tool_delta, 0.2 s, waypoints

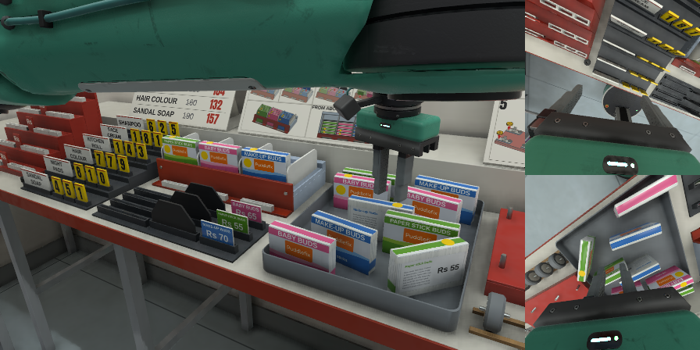R 185 258 555, 0 100 2, -60 -1 80, 27. L -583 124 995, 0 100 0, 95 0 -33, 110. Base. Camera 1226, -2 38 93, 100 5 0

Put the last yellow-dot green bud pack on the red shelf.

R501452500500500531500 L500500500 B500500500
